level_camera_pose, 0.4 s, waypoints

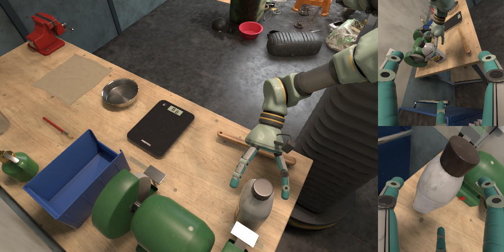R 137 567 237, -31 59 -74, -92 0 38, 142, tips 0 -82 147, 71 41 147, -71 41 147. L 492 434 224, -89 43 13, 24 21 95, 142, tips 0 82 147, 71 -41 147, -71 -41 147. Camera 707, -3 80 60, 100 4 0
R534642309469559426408500538142t500500500i500500500m500500500 L623608306411543513524521595142t500500500i500500500m500500500

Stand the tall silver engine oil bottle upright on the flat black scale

R531648302468559426408500539142
